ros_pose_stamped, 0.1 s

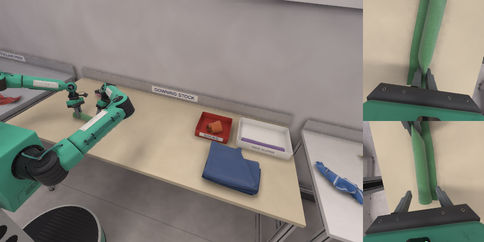R 639 -52 64, -37 25 -89, 92 -2 -39, 64. L 633 123 30, -23 -23 -94, -97 3 23, 11. Base. Camera -244 -822 901, 76 17 -62, 27 -96 7
right_pose: {position: {x: 0.6393, y: -0.0519, z: 0.0643}, orientation: {x: -0.711, y: -0.664, z: 0.053, w: 0.224}}
right_gripper: {position: 0.0642}
left_pose: {position: {x: 0.6327, y: 0.1226, z: 0.0303}, orientation: {x: 0.696, y: -0.698, z: 0.001, w: 0.167}}
left_gripper: {position: 0.0111}
base: {forward: 0.0000, left: 0.0000, turn_left: 0.000}

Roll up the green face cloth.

right_pose: {position: {x: 0.6405, y: -0.0519, z: 0.0677}, orientation: {x: -0.714, y: -0.675, z: 0.007, w: 0.185}}
left_pose: {position: {x: 0.6341, y: 0.1222, z: 0.0299}, orientation: {x: 0.695, y: -0.689, z: -0.035, w: 0.201}}
left_gripper: {position: 0.0071}
